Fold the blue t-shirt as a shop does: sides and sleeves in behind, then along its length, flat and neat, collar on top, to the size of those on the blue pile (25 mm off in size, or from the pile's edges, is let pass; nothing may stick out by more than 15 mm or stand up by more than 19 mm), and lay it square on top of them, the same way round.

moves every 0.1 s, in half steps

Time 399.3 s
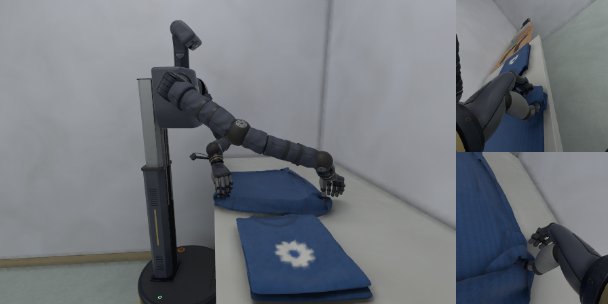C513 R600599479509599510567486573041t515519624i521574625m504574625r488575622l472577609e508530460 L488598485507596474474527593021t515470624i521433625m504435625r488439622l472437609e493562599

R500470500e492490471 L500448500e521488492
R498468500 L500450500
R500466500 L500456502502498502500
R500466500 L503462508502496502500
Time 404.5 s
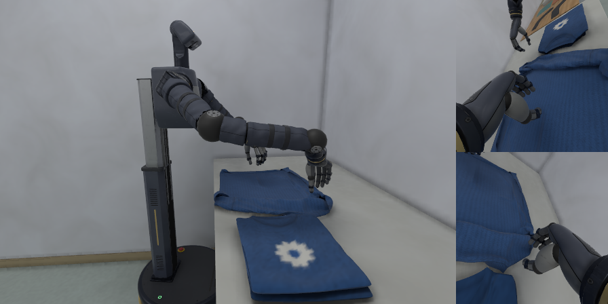C513 R575580454503600504550495587031t515524625i521570625m504570625r488570622l472571609e487521430 L531577528510599487440517578041t515481624i521425625m504425625r488425622l472423609e507547633

R492518501492498505500t500504499i500498499m500499499r500495500l500495500 L541508539502486502500
R490520501492498503500t501515496i500493498m500497499r500497500l500497500 L546510544502484502500
R490520499492496505500t500501499i500499500m500499500 L552512548502482504500
R490522497492496505500t501512496i499493498m500495499 L552512550502480504500
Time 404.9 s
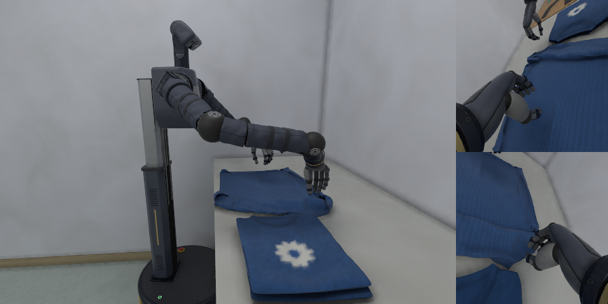C513 R573584453500600499548501588011t516537622i521561624m504563625r488562622l472564609e488521431 L540579537509599489431514571041t515481624i521425625m504425625r488425622l472423609e506545639

R490522499492498505500t502521491i499488496m500492497 L556512552502480502500
R488524499490498505500t504529486i499484494m500491496 L554512550502482502500
R488522497490496505500t499488505i501505503m500501502 L552512550504482504500
R490520499492496505500t499487506i501505502m500505503 L548510546504482504500e503484516
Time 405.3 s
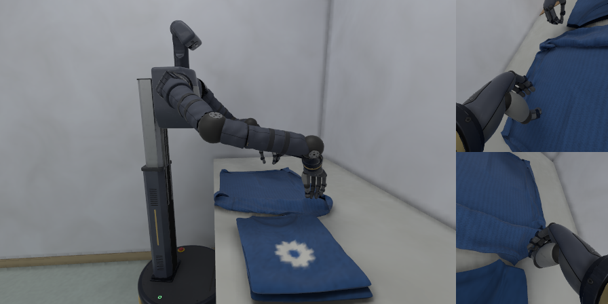C513 R571589453496600492546509588000t516548619i520558624m504556623r488562622l472563609e488522431 L552582548508599493421511561041t515481624i521425625m504425625r488425622l472423609e505543644

R492518499492498505500t499485506i501503502 L544510541502484502500
R492516499494498502500 L537508533502488500500
R494512499496498502500 L528506528502490502500
R496506498t500499500 L517502517
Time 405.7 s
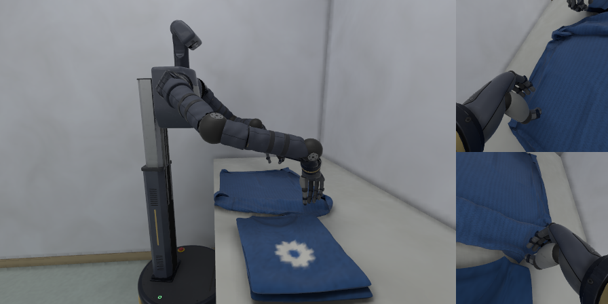C513 R569593452494599488544514589013t515533625i521561626m504561625r488562622l472563609e488522432 L560584556507600495416509553041t515481624i521425625m504425625r488425622l472423609e505541646

L504500506500498500500
L500500500
hold
hold
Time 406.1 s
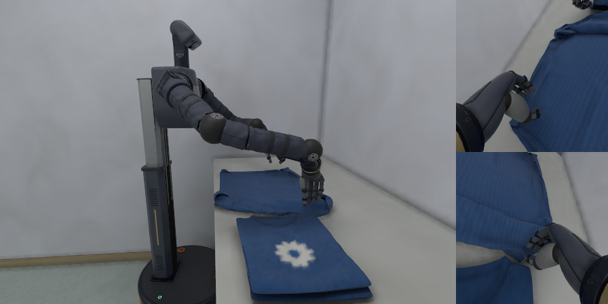C513 R569593452494599488544514589013t515533625i521561626m504561625r488562622l472563609e488523432 L561584556508600495415509552041t515481624i521425625m504425625r488425622l472423609e505541646

Le483526489
Le462552475
Le453560466
Le451558460
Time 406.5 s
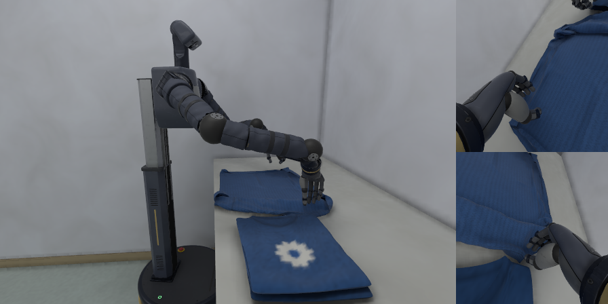C513 R569593452494599488544514589013t515533625i521561626m504561625r488562622l472563609e488523432 L561584556507600495415509552041t515481624i521425625m504425625r488425622l472423609e499549642

Le450558452
Le449554446
Le449550440
Le448546432
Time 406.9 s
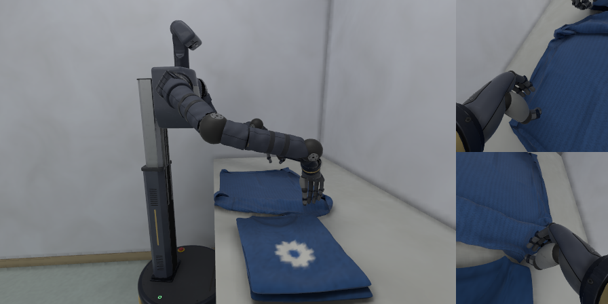C513 R569593452494599488544514589013t515533625i521561626m504561625r488562622l472563609e488523432 L561584556507600495415509552041t515481624i521426625m504425625r488425622l472423609e488561631

Le450540426
Le451534422
Le455528415
Le461520421
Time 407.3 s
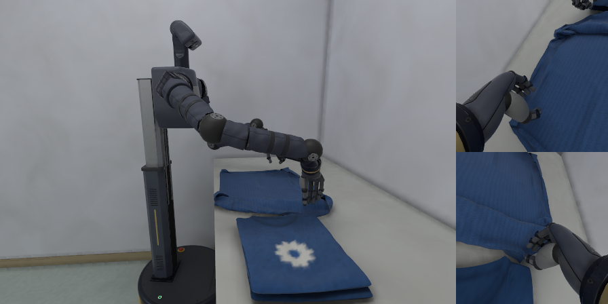C513 R569593452494599488544514589013t515533625i521561626m504561625r488562622l472563609e488523432 L561584556507600495415509552041t515481624i521426625m504425625r488425622l472423609e477568614

hold
hold
hold
R500502502 L499500510500494500500
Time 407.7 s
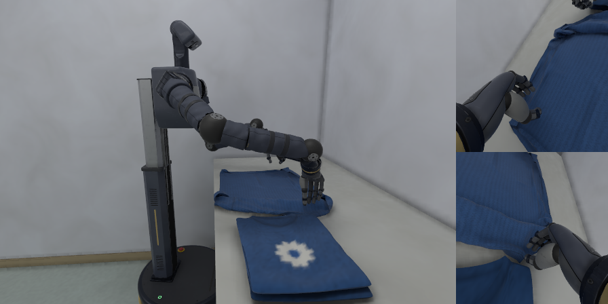C513 R569593452494599488544514589013t515533625i521561626m504561625r488562622l472563609e488523432 L561584557507600495415509552041t515481624i521425625m504425625r488425622l472423609e475569609

R500506502 L495500516500488502500e493500511
R500510500 L494500523500486502500e494500519
R500510500 L492502527502484502500e494500521
R500510502 L491506531502482504500e492500527
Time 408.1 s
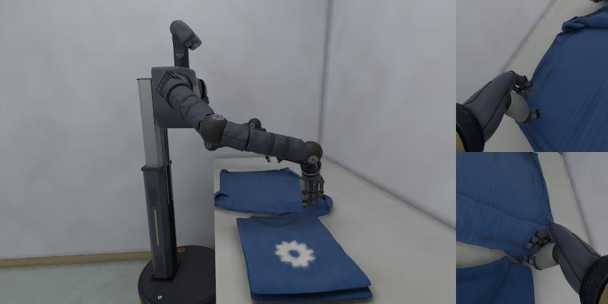C513 R569595452494599488544514589013t515533625i521561626m504561625r488562622l472563609e489523433 L560584562506600497409507542041t515481624i521425625m504425625r488425622l472423609e473570612

R500512502 L489506533500480504500e493498537
R500514500 L485508535500478504500e491498541
R500514500 L481510538502478504500e487498537
R500514502 L479512540502476504500e478500526
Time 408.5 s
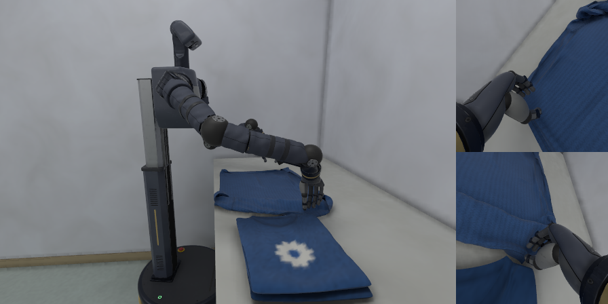C513 R569598452494599488544514589013t515533625i521561626m504561625r488562622l472563609e489525434 L556586570504600499404504527041t515481624i521425625m504425625r488425622l472423609e471569620

R500514502 L479514542502474504500
R500514500 L477516542500476504500
R500514500 L475518542500476504500
R500514500 L473520542502478504500
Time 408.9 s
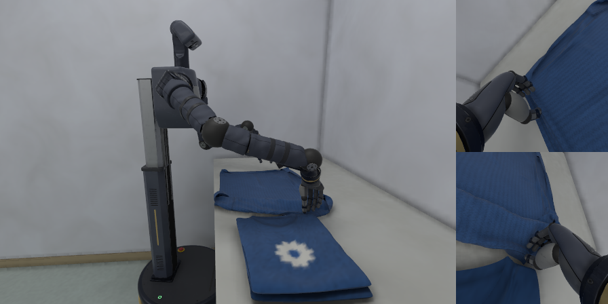C513 R569601452493599488544514589013t515533625i521561626m504561625r488562622l472563609e490526435 L552590578502600499401502510041t515481624i521426625m504425625r488425622l472423609e464570622

R502514500 L473524542502484504500
R502512502 L471530543500492502500
R500512502 L469536541500496500500
R500510502 L476542528
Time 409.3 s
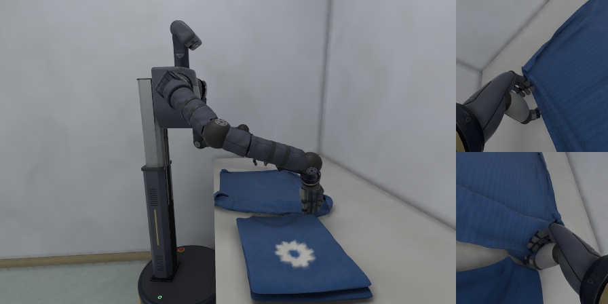C513 R569604453493599488544514589013t515533625i521561626m504561625r488562622l472563609e491527437 L545597588500600500400500502041t515481624i521426625m504425625r488425622l472423609e454569626

R500510500 L489542513
R500510500 L496540504
R500508500 L500536500
R500506498 L500522498
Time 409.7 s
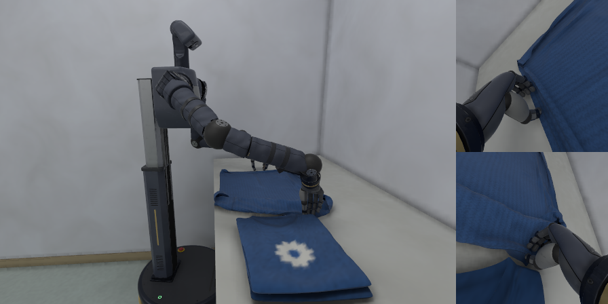C513 R570605453494599488544514589012t515534624i521560626m504561625r488562622l472563609e491528438 L544605589500600500400500502041t515481624i521425625m504425625r488425622l472423609e450569628

hold
Rt500498500i499501500 L500500500
L500500500
L500500502
L499500508
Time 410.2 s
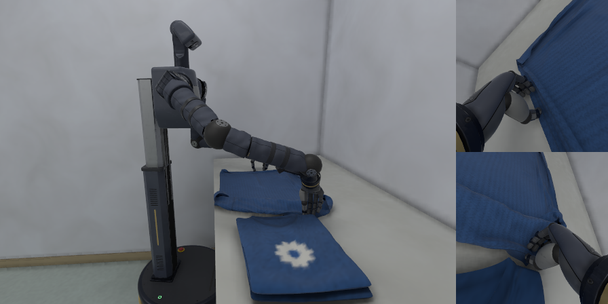C513 R570605453494599488544514589012t515534624i520560625m504561625r488562622l472563609e491528438 L544605589500600500400500502041t515481624i521425625m504425625r488425622l472423609e449569627

Rt500498501 L497500514500498500500
Rt500497501i500502500 L496500520
L494500527500496500500
Rt501498500i501502500 L495500531500496500500
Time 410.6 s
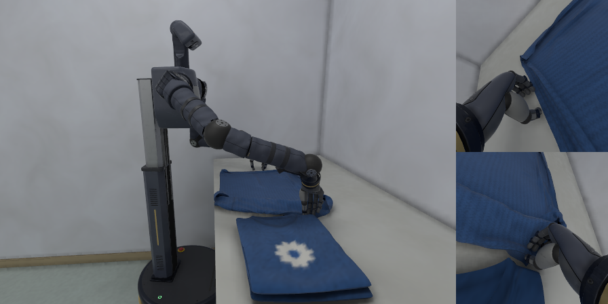C513 R569605453494599488544514589013t515533625i521561625m504561625r488562622l472563609e491528438 L543606594500600500400500500041t515481624i521425625m504425625r488425622l472423609e448568630

L493500533500496500500
L493500533500494500500
L493500533500494500500
Ri500501501m500500501 L493500531502496500500
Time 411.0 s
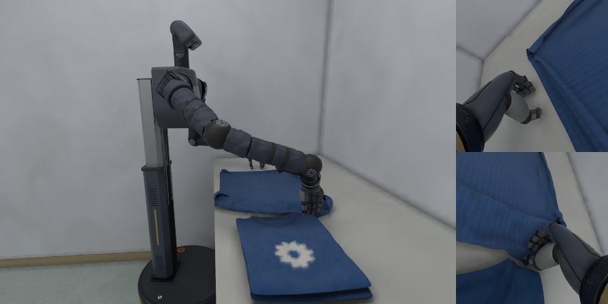C513 R570605453494599488544514589014t516533624i521561625m504561625r488562622l472563609e491528438 L542606601500600500400500496041t515481624i521426625m504425625r488425622l472423609e445566634

L494500529502496500500
L496500524500496500500
Rt500499500 L498500520
Rt499499500 L499500510
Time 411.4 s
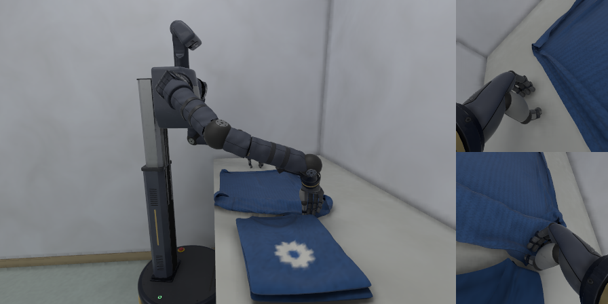C513 R570605453494599488544514589014t516532624i521561625m504561626r488562622l472563609e491528438 L541606606500600500400500494041t515481624i521426625m504425625r488425622l472423609e443565636

Rm499500500
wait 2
L500500500
Rm500501500 L500498498r500502500l500502500
Rt500500501 L501494492t501490499i500505499m500502499
Rm501501500 L505488484500498498500t500500501i501500500m501500500
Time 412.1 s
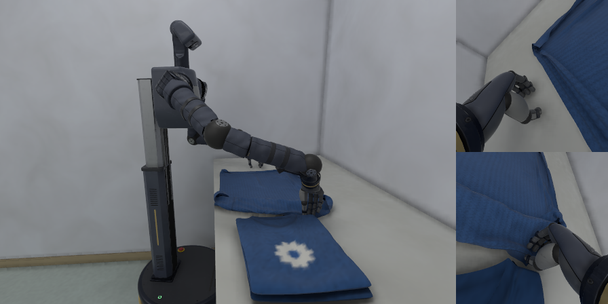C513 R569605453494599488544514589014t515532624i521561625m503561625r488562622l472563609e491528438 L541605606500600500400500494038t515479624i521427625m504426625r488426622l472425609e443565636

L506484477t501488498i500506499m500503499
Rt500501500 L506484473500500498500t499501501i500499501m500499501
Rt500501499 L505488469500502496500t500490498i500505500m500502500
L507492465500500496500t499506501i500498501m500500501
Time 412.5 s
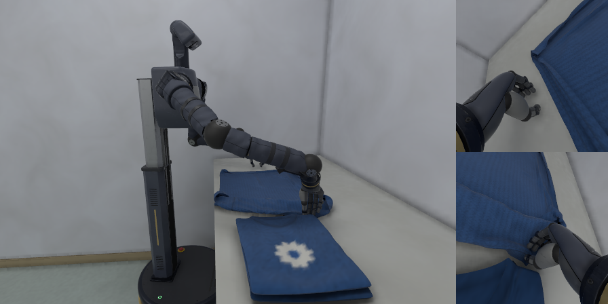C513 R569605453494599488544514589013t515533625i521561625m504561625r488562622l472563609e491528438 L542602600503600500400503494030t515473624i521429625m504427625r488427622l472425609e444567632

L509496461
L509500459
L507504459
Ri499502500 L507506465
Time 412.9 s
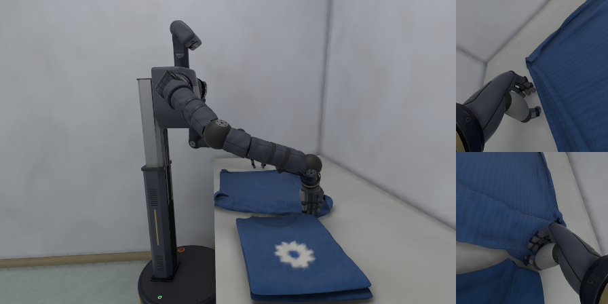C513 R569605453494599488544514589013t515533624i521561625m504561625r488562622l472563609e491528438 L544602592503600500400504493036t515478624i521428626m504427625r488427622l472425609e447569626

L504508476
L501512488
Ri500501501 L500518494
Rm499500500 L500520498
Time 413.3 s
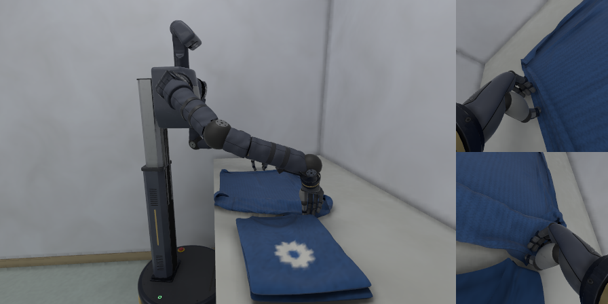C513 R569605453494599488544514589013t515533624i520561625m504561625r488562622l472563609e491528438 L544604588504600500400504493036t515478624i521428626m504427625r488427622l472425609e447570623

Ri501501501 L500514500
hold
hold
Rm501500500 Lt501496500i500506500m500505500r500505500l500504500
Ri500501500
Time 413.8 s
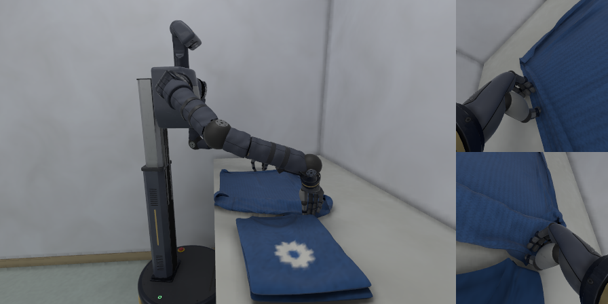C513 R569605453494599488544514589013t515533624i521561626m504561625r488562622l472563609e491528438 L544606588503600500400503493034t515478624i521429626m504428625r488428622l472426609e447570623

Li500506500m500505500r500505500l500505500
Lt500496500i500506500m500505500r500505500l500505500
Li500506500m500505500r500505500l500505500
Li500506500m500505500r500505500l500506500
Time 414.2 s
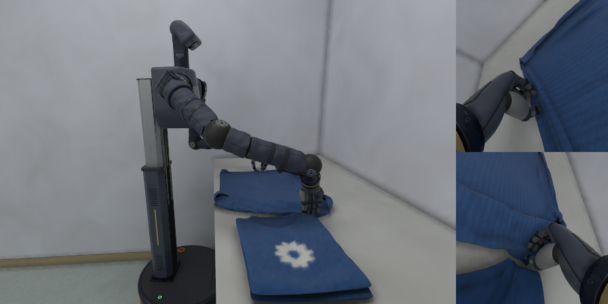C513 R569605453494599488544514589013t515533624i521561625m504561625r488562622l472563609e491528438 L544606588503600500400503493023t515474624i521438626m504435626r488435622l472433609e447570623

Lt500496501i500507500m500505500r500505500l500506500
Li500507500m500505500r500505500l500506500
Lt500495500i500507500m500506500r500505500l501506500
Lt500493499i500507499m500506499r500505500l501506500
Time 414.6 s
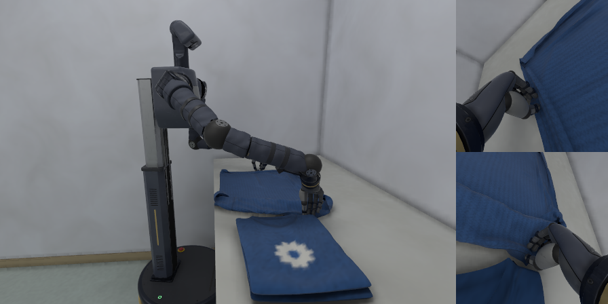C513 R569605453494599488544514589013t515533624i521561625m504561625r488562622l472563609e491528438 L544606588503600500400503493012t515471625i521445626m504442626r488442622l472441610e447570623

Lt500492499i500508498m500506499r500506500l500506500
Lm500505500r500506500l500506500
Lt500495500m500504500r500506500l500506500
Lt500495500m500505500r500506500
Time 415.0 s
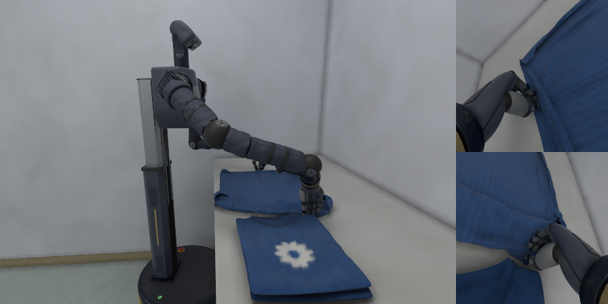C513 R569605453494599488544514589013t515533624i521561625m504561625r488562622l472563609e491528438 L544606588504600500400504493000t515465625i521451625m504449625r488449622l472448610e447570623

Lt500494500m500505500
Lt501488497i499506498m500502499
Lt503474489i498515493m501506496
Lt505462480i497522489m501510494
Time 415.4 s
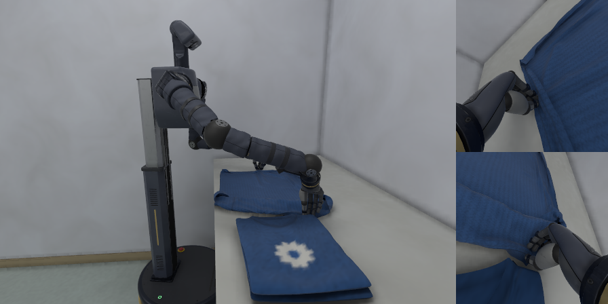C513 R569605453494599488544514589013t515533624i521561625m504561625r488562622l472563609e491528438 L544606588504600500400504493000t514462625i521450625m504451625r488453622l472451610e447570623

Lt506461479i497523488m501511494
hold
hold
hold
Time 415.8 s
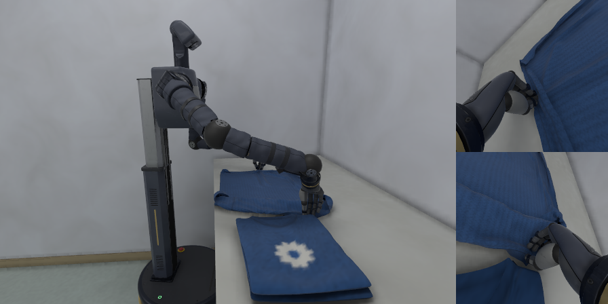C513 R569605453494599488544514589013t515533624i521561625m504561625r488562622l472563609e491528438 L544606588504600500400504493000t513459624i522451625m502452625r488453622l472451610e447570623

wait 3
Ri501501500
L500500502
hold
hold
Ri500502500 L500502500
hold
Ri499501500m499500500
hold
hold
Ri500501501
L500498502
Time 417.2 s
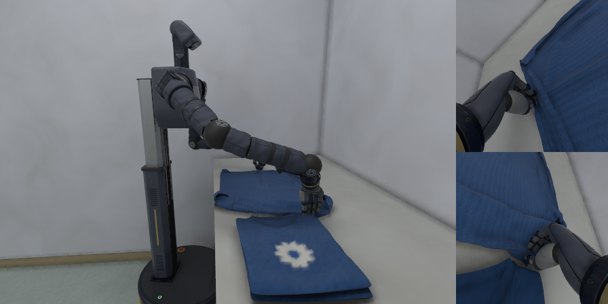C513 R569605453494599488544514589013t515533624i521561625m503561625r488562622l472563609e491528438 L544606588503600500400503493000t513459624i522451625m502452625r488453622l472451610e447570623

L498492504e503498512
Rm501500501 L499486508e501496514
L497484512t507466481m503510495
L495488516i496521489
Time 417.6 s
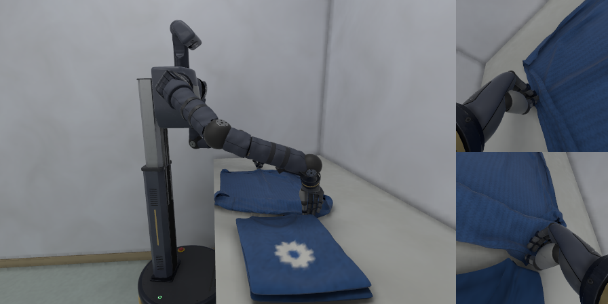C513 R569605453494599488544514589012t515533624i521561625m504560626r488562622l472563609e491528438 L543603590504600500400504493000t512457623i522452625m503451625r488453622l472451610e447569625

L496492520
Rm500501500 L496496524
L494498529
L495498531
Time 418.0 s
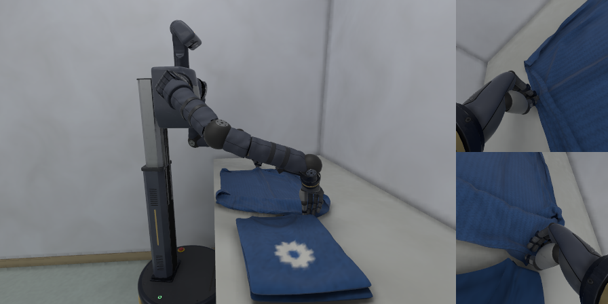C513 R569605453494599488544514589012t515533624i521561625m504561625r488562622l472563609e491528438 L542602596504600500400504493000t512457623i522452625m503450626r488453622l472451610e445568629

L495500533
Rm499501500 L495500533
L495500533
L495500531
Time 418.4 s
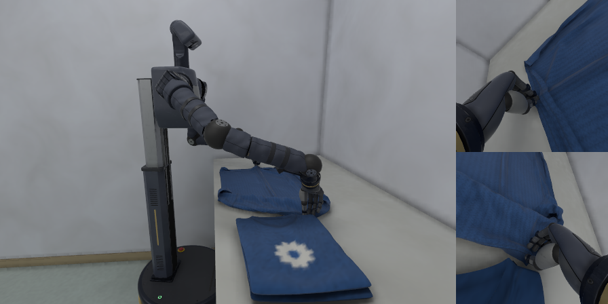C513 R569605453494599488544514589013t515533624i521561625m504561625r488562622l472563609e491528438 L541602602504600500400504493000t512457623i522452625m503450626r488453622l472451610e443566634

L496500526502500500500
L498498520
hold
Rm501501500
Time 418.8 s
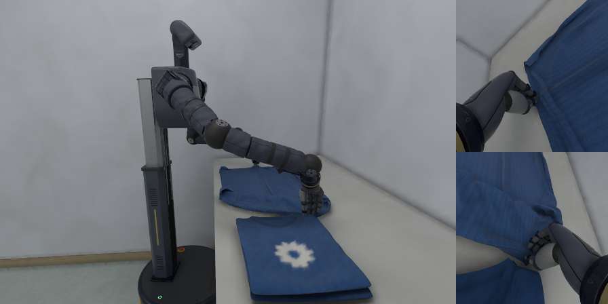C513 R569605453494599488544514589013t515533624i521561625m504561625r488562622l472563609e491528438 L541602606504600501400504494000t512457623i522452625m503450626r488453622l472451610e441564637

L500500500
Ri501502501
hold
R500500500t500495501i501507501m500505501r500504500l500505500
R498486500t500486500i500517500m500513500r500509500l500511500
R496468500t500486500i500519500r500510500l500511500
R492456499t500488499i499511499r500509500l501508500 L500500500
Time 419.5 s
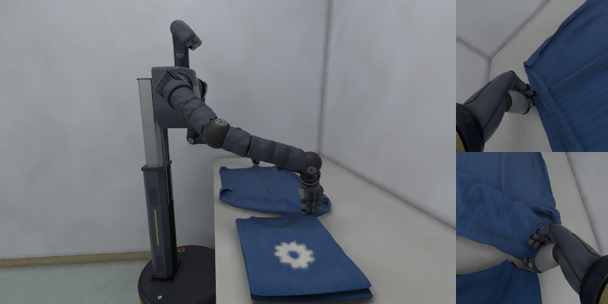C513 R569602453494599488544514589036t515523624i522575626m504572625r488570622l472573609e490527436 L541602606504600501400504493000t512457623i522452625m503450626r488453622l472451610e441564637

R488452499t500492500i499500500
R482458501502500498500t500497500i500496500e477474468
R476466502506498498500t500501500e471482470
R464470503508498497500t500503500e459486467
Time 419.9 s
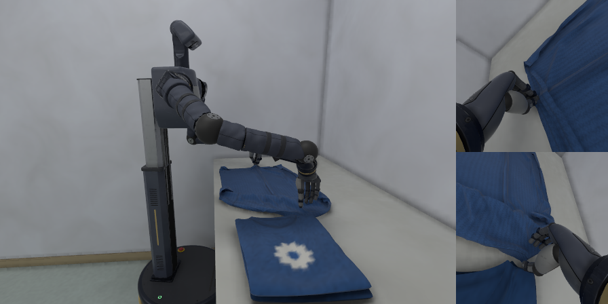C513 R565593453495599489544512589043t515517624i521575626m504574625r488575622l473577609e485522430 L541602606504600501400504493000t512457623i522452625m503450626r488453622l472451610e441565637

R452474504508498497500
R442476505508498497500
R436480505510498497500
R432486506510498497500
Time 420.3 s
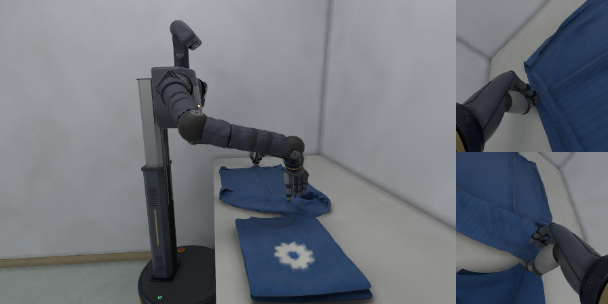C513 R554588454498600495543506590041t515519624i521575626m504574625r488575622l473577609e472519422 L541602606504600501400504493000t512457623i522452625m503451626r488453622l472451610e442565637

R434490505508498497500
R440496507506498498500
R450498506
R470498504504500500500
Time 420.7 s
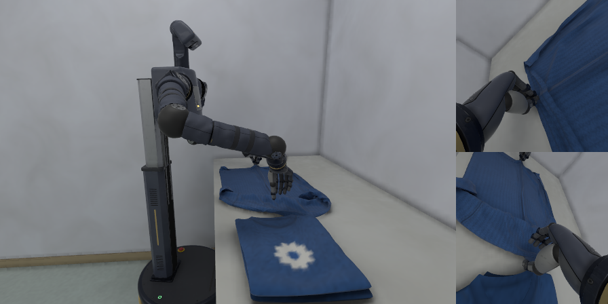C513 R541587456500600499542501591041t515519624i521575626m504574625r488575622l473577609e461514417 L541602606504600501400504493000t512457623i522452625m503450626r488453622l472451610e442565637

hold
hold
R500502500
hold
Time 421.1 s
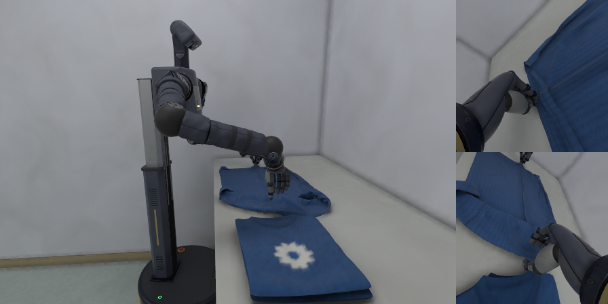C513 R540586456500600500542500591041t515519624i521575626m504574625r488575622l473577609e460514416 L541602606504600501400504493000t512457623i522452625m503450626r488453622l472451610e441565637

R495500506t500504500i500494500m500495500r500494500l500496500
R485502517
R478506530t500504500i500495500m500495500l500496500
R473508536502500498500t501500500m499500500l500497500
